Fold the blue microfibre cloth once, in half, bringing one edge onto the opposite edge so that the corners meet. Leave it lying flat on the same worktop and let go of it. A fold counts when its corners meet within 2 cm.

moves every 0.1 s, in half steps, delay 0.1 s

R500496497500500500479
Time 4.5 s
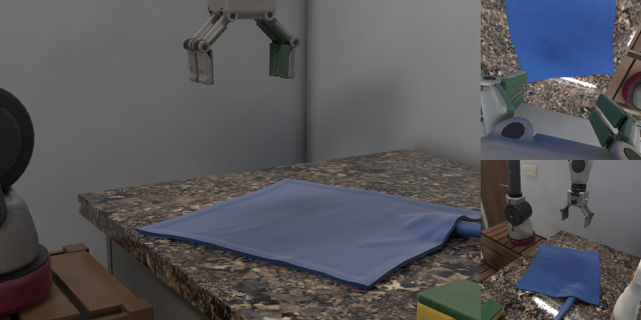C512 R504528520500600500412500452112

R508502509500494500500
R522510529500484500460
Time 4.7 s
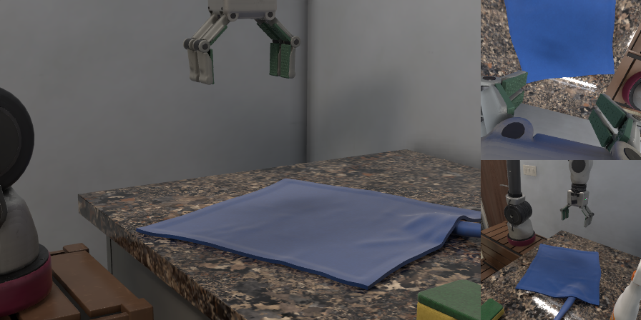C512 R504528520500600500412500452112

R539520549500476500460
R553528563500474500460
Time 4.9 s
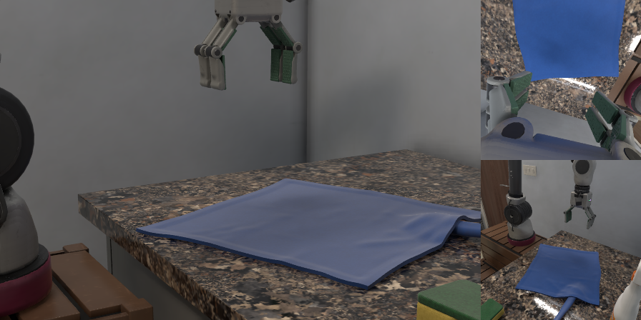C512 R507530524500600500416500446092

R557534570501474499471
R558540571503474500471
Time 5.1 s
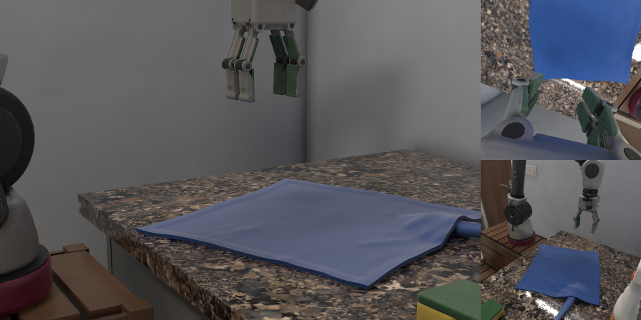C512 R513533532500600499421499438072

R551550564503474500500
R546564556501474499500
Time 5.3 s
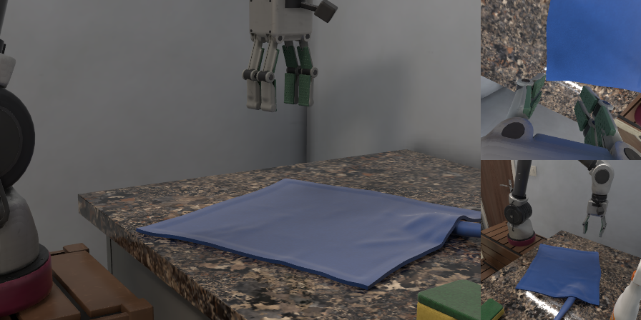C512 R519538539499600500428499431054

R529566539501474499500
R514558517501474499500
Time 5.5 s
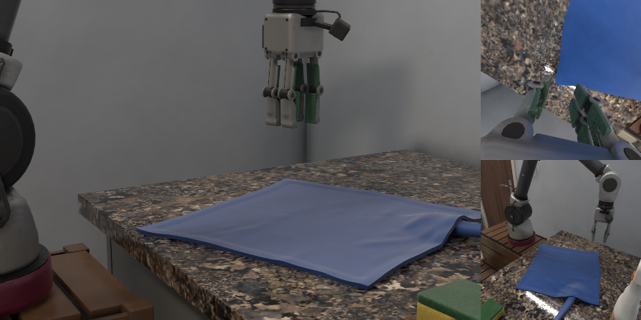C512 R524545545499600499435499424043

R504538501503480497500
R500518497
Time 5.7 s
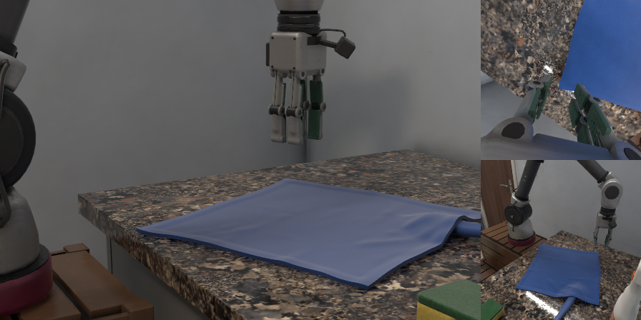C512 R525551547499600499442499419043

R499504496
hold
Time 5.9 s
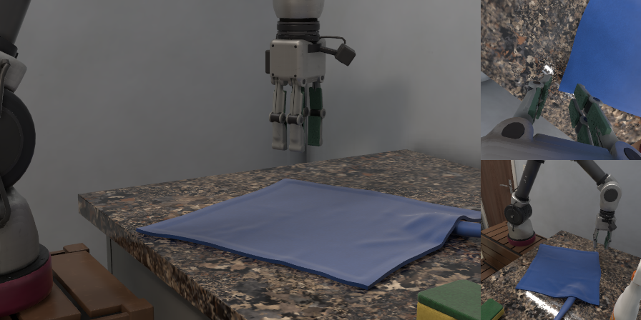C512 R525553547500600500444500417043

hold
hold
hold
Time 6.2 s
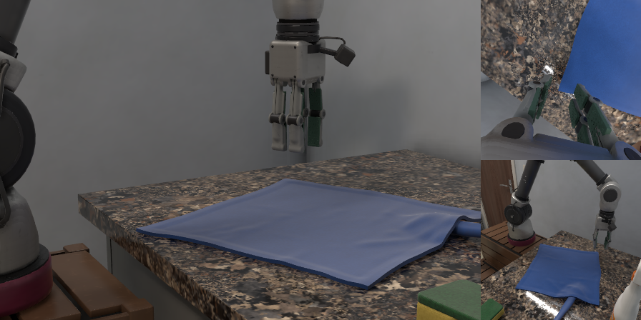C512 R525553546500600500443500418043

hold
R499494496
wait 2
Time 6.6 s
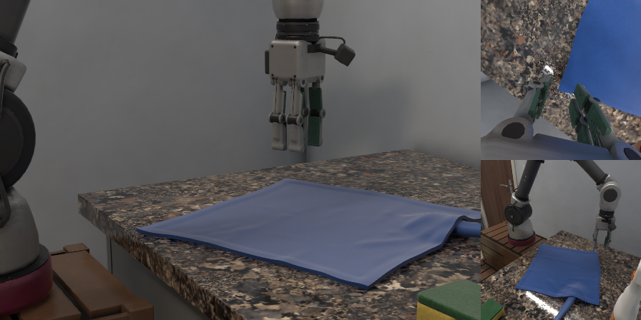C512 R525553546500600500443500418043

hold
R497518497
R496542499
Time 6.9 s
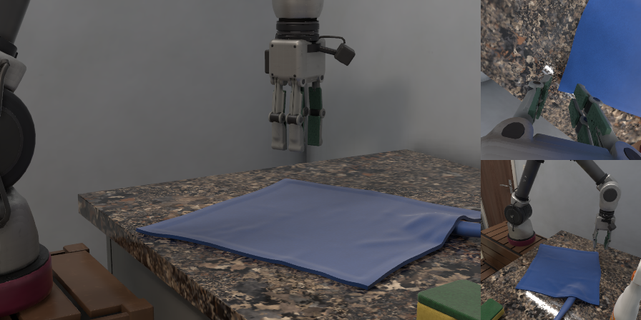C512 R525553546500600500443500418043

R496554499
R496550499500498500500
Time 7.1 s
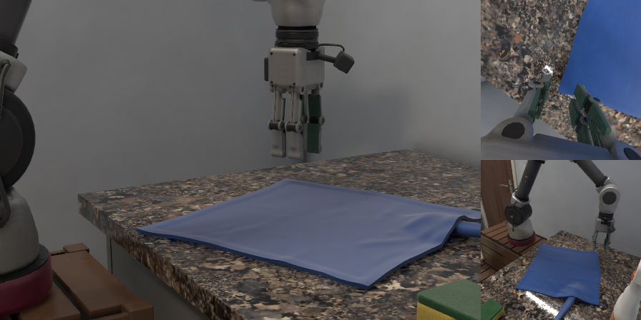C512 R524557546500600500443500418043

R499534499
R499520496500500500490
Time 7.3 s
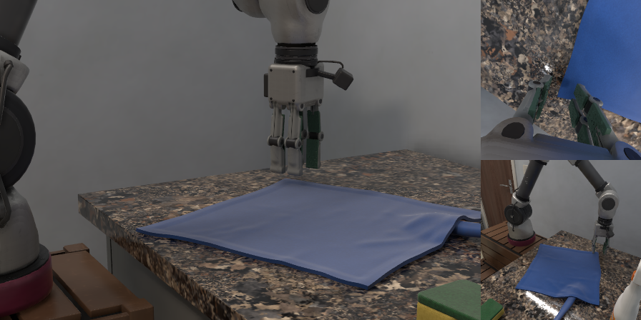C512 R524563547500600500444500417043

R496506493
R493500490500500500479
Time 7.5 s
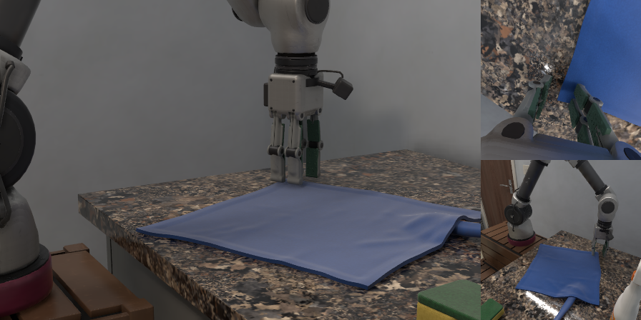C512 R524566547500600500444500417043

R493496487
R493498487501500501469
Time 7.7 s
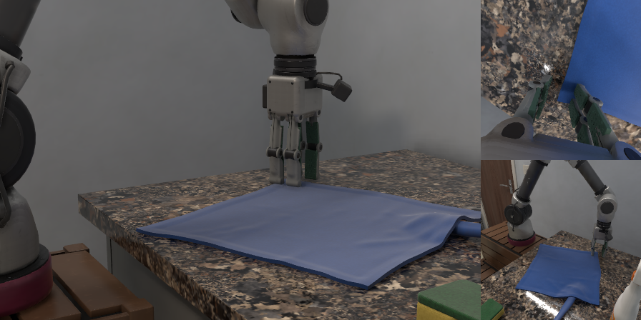C512 R523566546500600500444500417043

R493498487
R492498489500500500493
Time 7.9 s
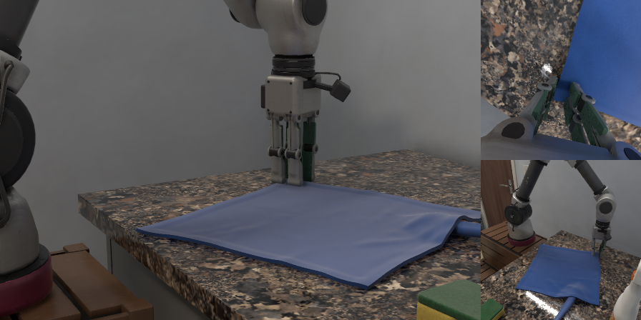C512 R523566545500600500444500417013

R493498490500500500494
R496498493
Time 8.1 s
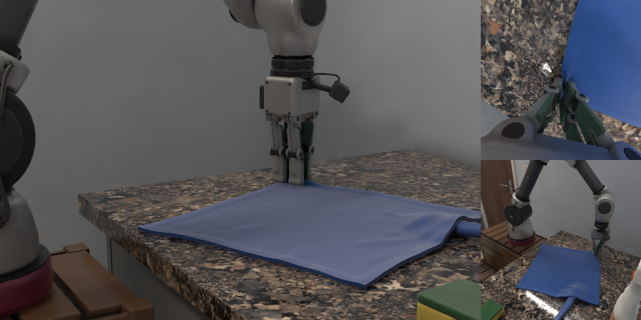C512 R522566544499600500444500417005

hold
R499498496
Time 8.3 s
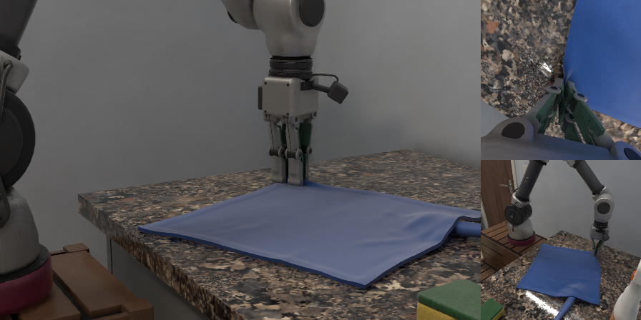C512 R522566543499600500444500417004

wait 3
R497494497
R496474493500500503500
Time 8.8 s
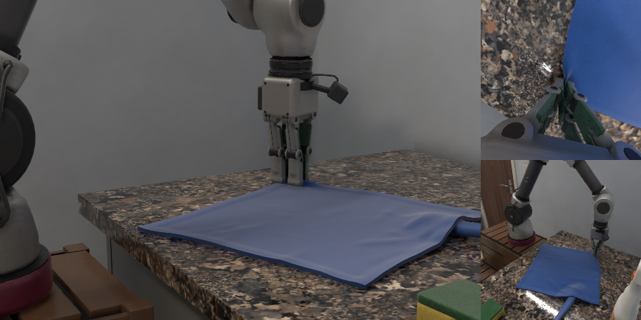C512 R522566543499600500444500417004

R490450487497502506500
R482422476497502508500
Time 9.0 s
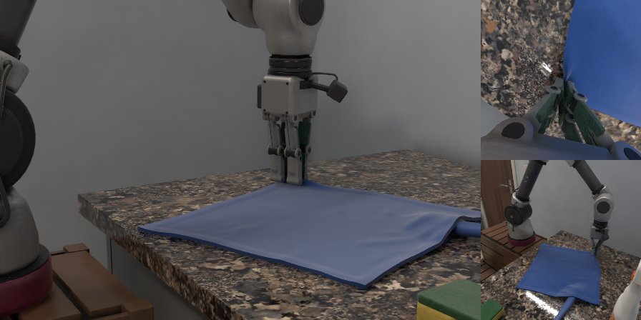C512 R521564543499600500444499417005

R471408464496502510500
R464406451496502510500
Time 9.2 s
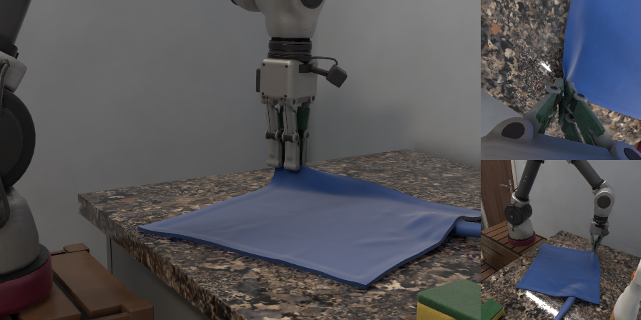C512 R520557541496600499443496418004

R457414444496502510500
R449426436497502511500
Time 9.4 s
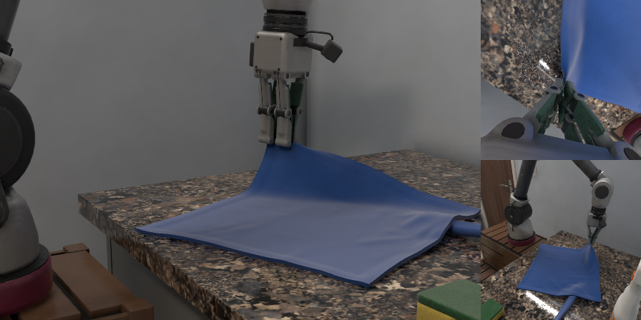C512 R516547536493600497443494418004

R442438426497502511500
R436454420494500511500
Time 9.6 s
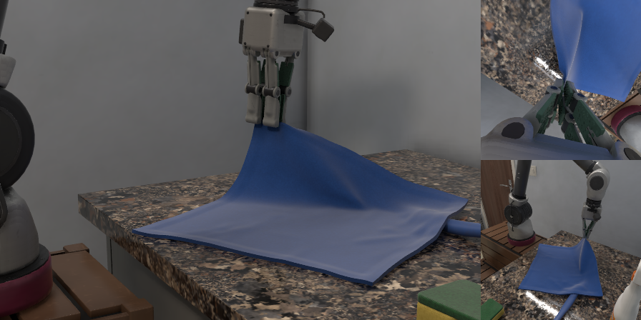C512 R511540530490599497442491419004

R433468417494500511500
R433484414494502511500
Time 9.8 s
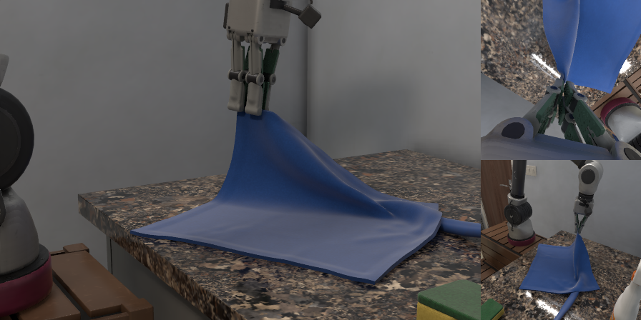C512 R504535522486599496443488419004

R430500411496502510500
R430518414494502511500
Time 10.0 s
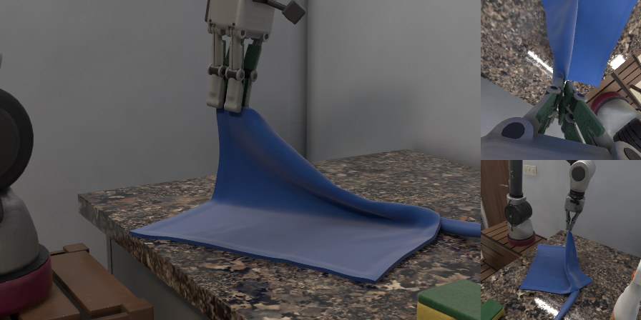C512 R497533513483598494442485420004

R435534419494502511500
R440552424494502511500
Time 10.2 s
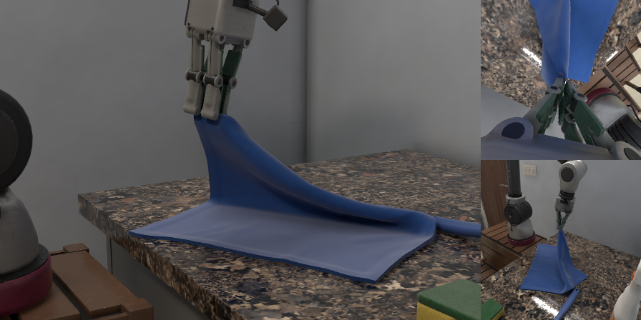C512 R490535504480598493442482420004

R447564431496502510500
R458566446496500510500
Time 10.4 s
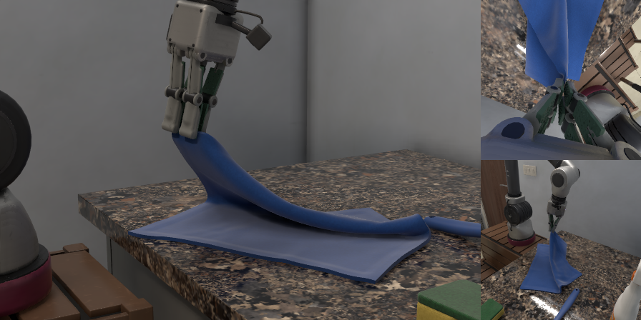C512 R484540497476597492442479421004

R469558460496500510500
R483534480
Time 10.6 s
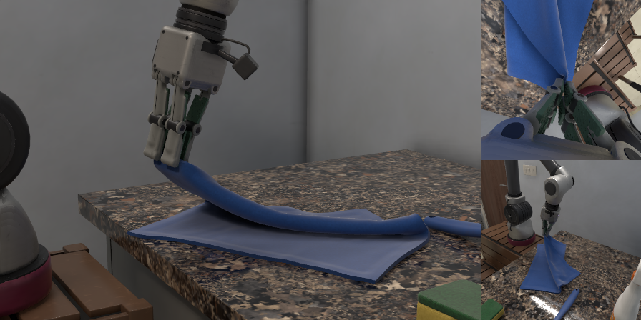C512 R480548491472596491443476421004

R494510491
R497498497
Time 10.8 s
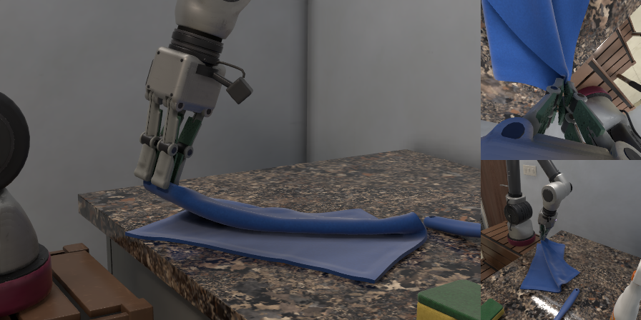C512 R478553489470595490444474422004

hold
hold
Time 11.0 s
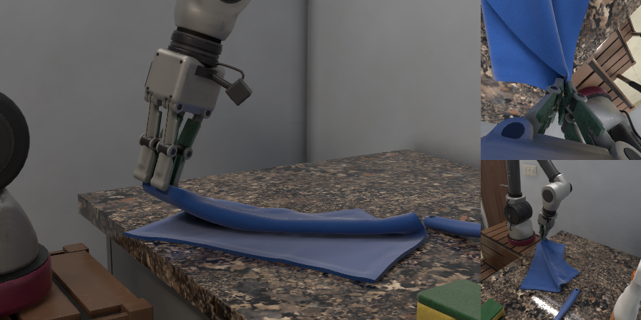C512 R478553489470595490444474422004

R500498497
hold
R497502494
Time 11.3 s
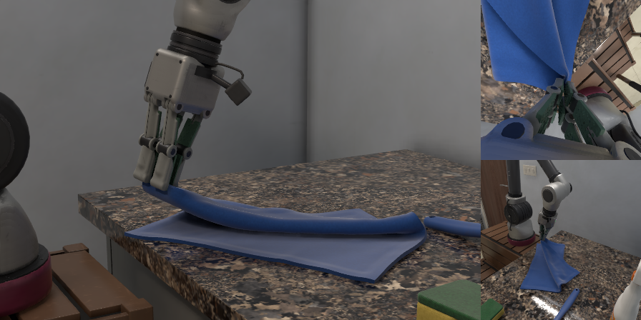C512 R478553489470595490444474422004

R489518483501494504500
R479534473503488509500
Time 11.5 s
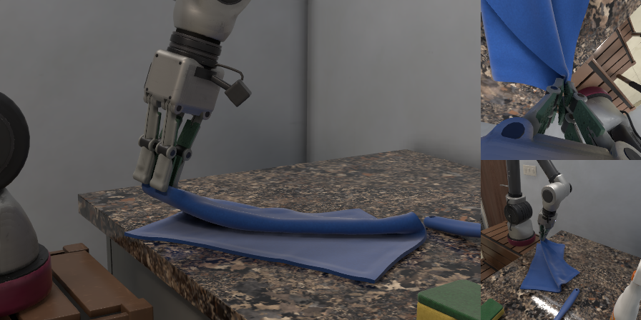C512 R477553488470595490444474422004

R481538474504486510500
R485532481506486509516
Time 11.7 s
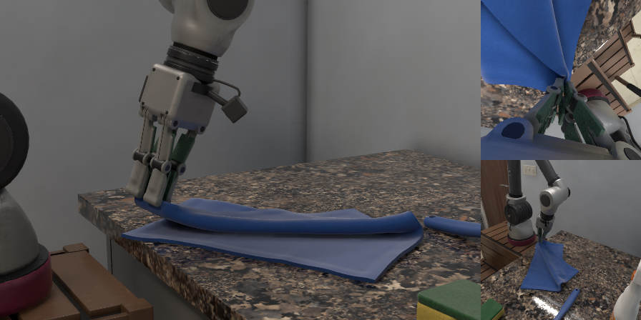C512 R475558485467594489449472419004

R493518490
R497504494501496501500
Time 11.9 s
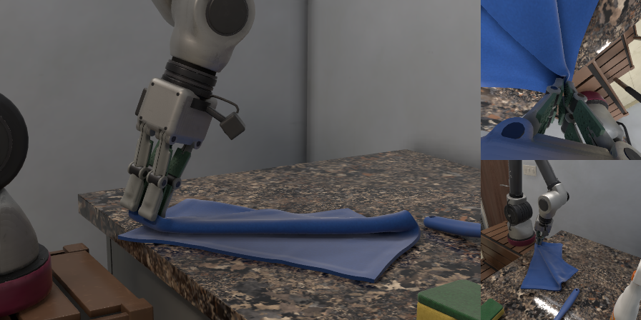C512 R474561484464593489454473416004

hold
hold
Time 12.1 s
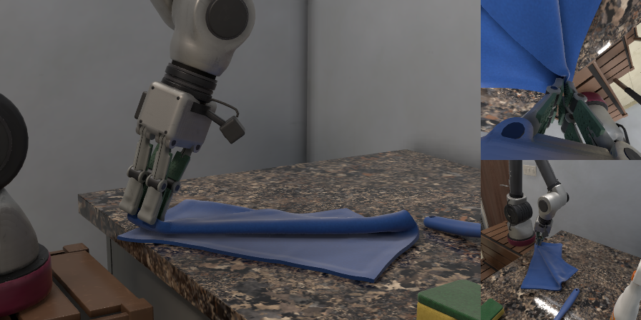C512 R474561484464593489454473415017

hold
R499496496500500500513
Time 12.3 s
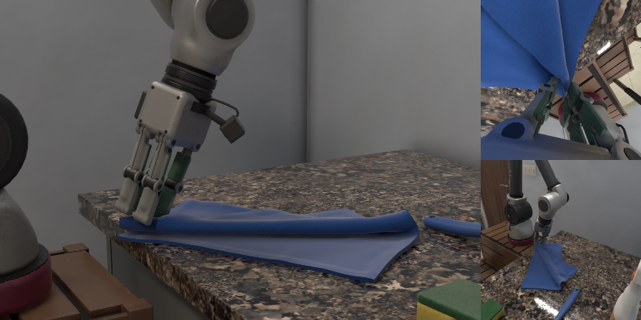C512 R474561484464593489454473415021

R494482491
R496466487501498499504
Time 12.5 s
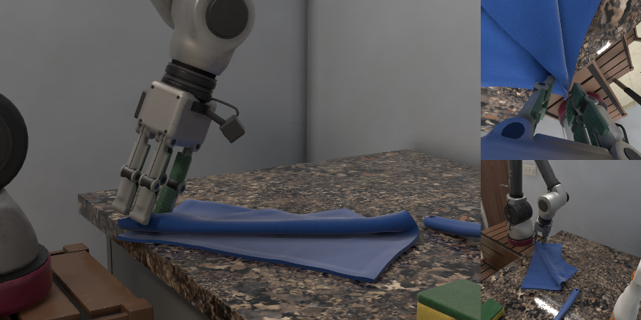C512 R474561483464593489454472415034

R513454496504488496500
R537448506507478490500
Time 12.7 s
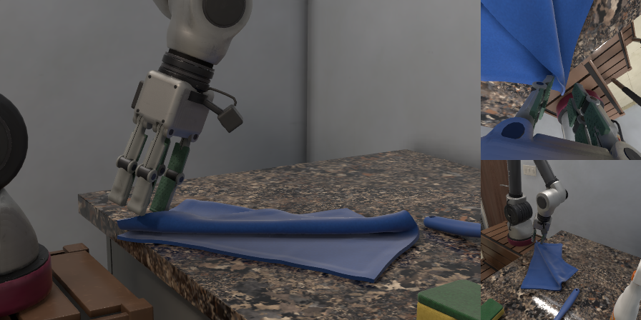C512 R473557482465593489455474414036

R568452521509472489500
R590462527509470489503
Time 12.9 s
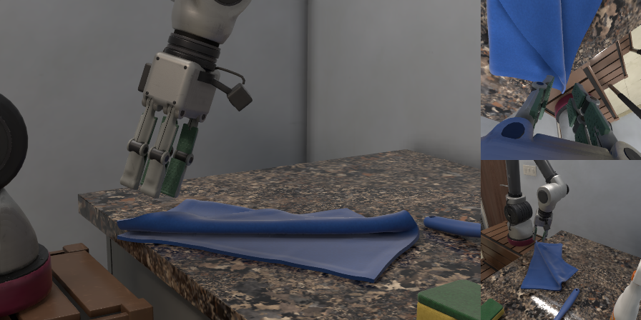C512 R478552484470595489462478410036

R604474532509470489500
R606482534510470487500
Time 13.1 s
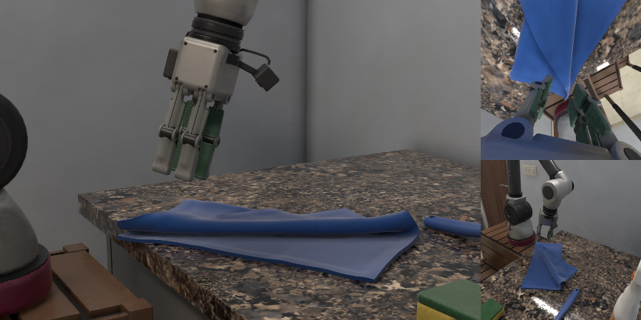C512 R488548487475596489472482406039

R606490534510470487500
R607494533510468487504
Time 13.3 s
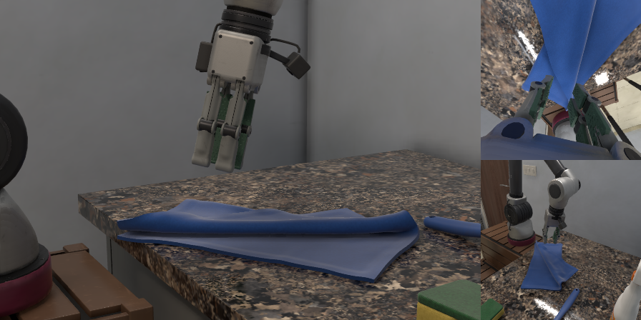C512 R499547491480597490481486403039

R608498534510468487500
R607502535511470486500
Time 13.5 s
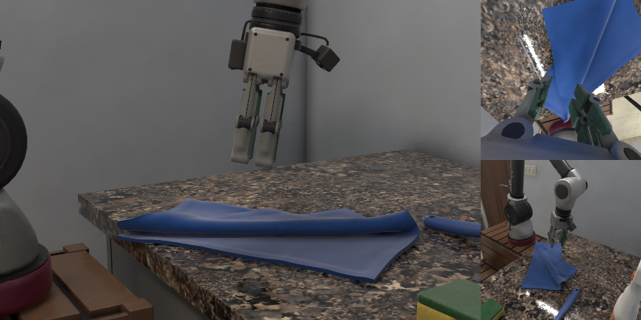C512 R511546495485598491492490401043

R606508534511470486500
R600514531511470486500
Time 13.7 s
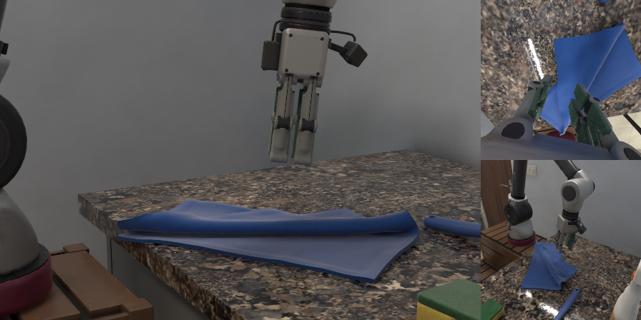C512 R522547499490599494502494400043

R576524524510470487500
R546526513509472486500
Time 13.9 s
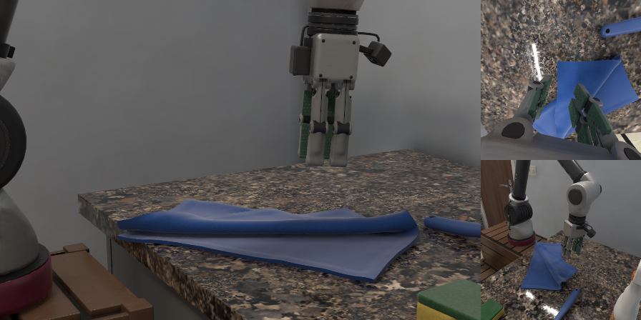C512 R532549502494600497513497401043

R520516506507482490500
hold
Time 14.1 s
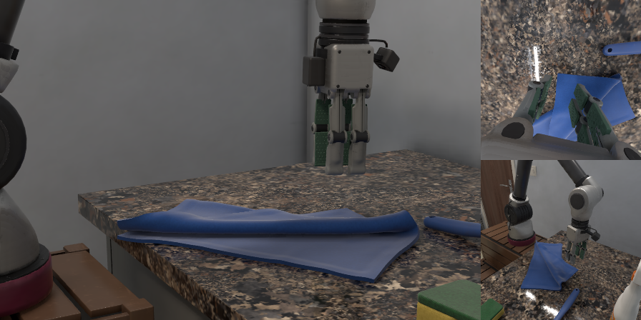C512 R535552503498600499522499403043

R500500497
hold
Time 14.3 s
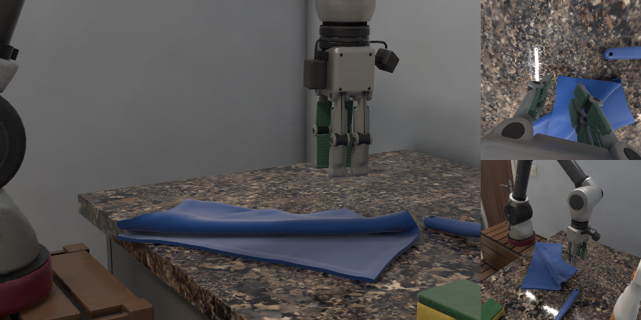C512 R536552504499600500524500403043

hold
hold
R499498499
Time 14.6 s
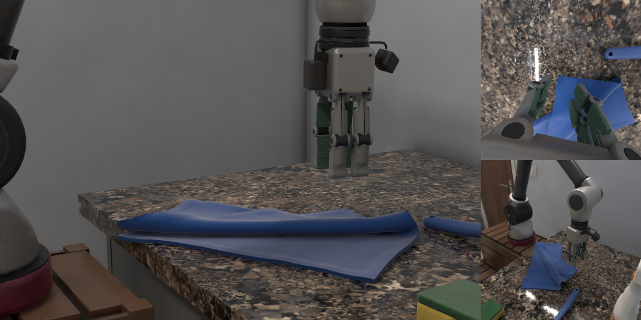C512 R536552503499600500524500403043

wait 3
R493522504
R489544508501498499500
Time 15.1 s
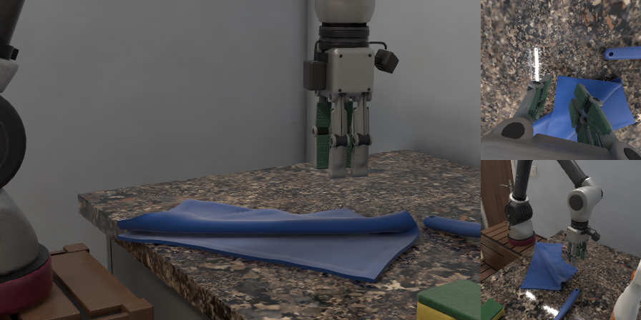C512 R536552504499600500524500403043

R490556507501496499500
R494552503
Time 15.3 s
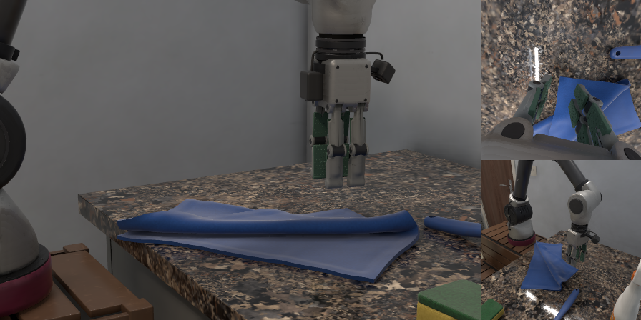C512 R535557505499600500524500403043

R496538501500498500500
R497520497500498500490
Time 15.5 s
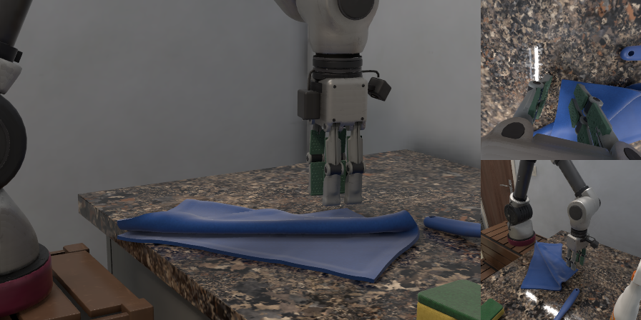C512 R534563505500600500525500403043

R500506492
R503500489501500499480
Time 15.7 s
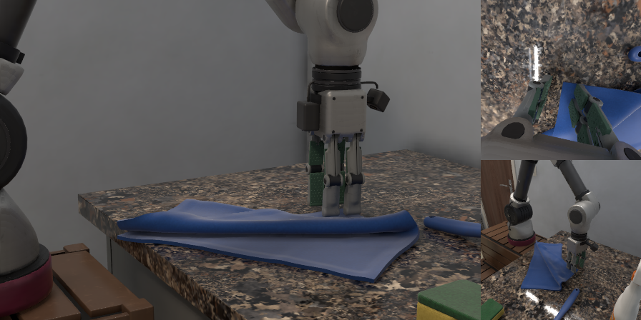C512 R534566505500600500526500403043

R504498487
R503498486500500500470
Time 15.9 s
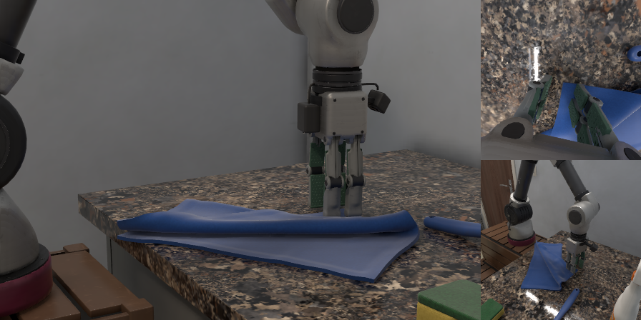C512 R534566505500600500526500403043

R503500486
R503500486500500500480
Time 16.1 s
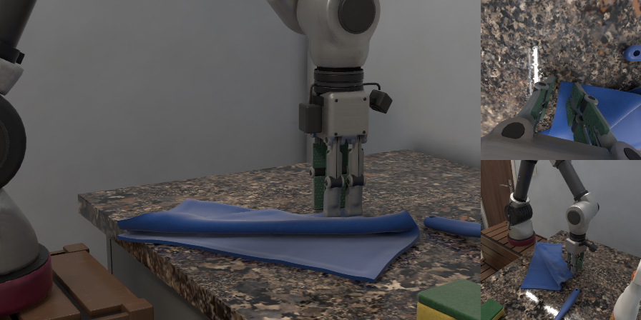C512 R535566503500600500526500403020

R503500489
R502500490
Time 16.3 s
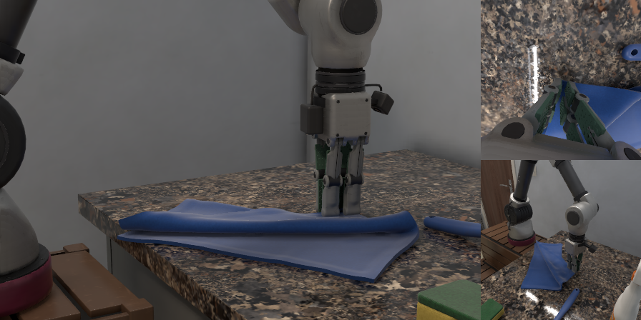C512 R535566502500600500526500403003

hold
hold
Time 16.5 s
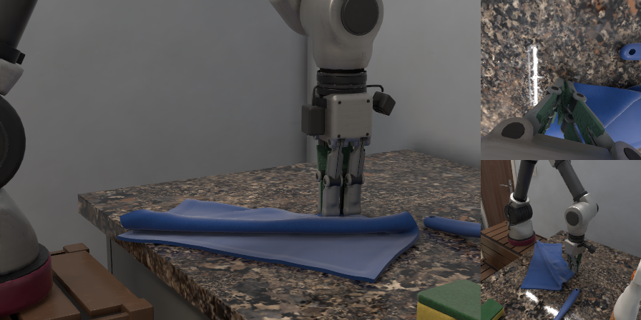C512 R536566502500600500526500403003

hold
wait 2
R500496497500502500500
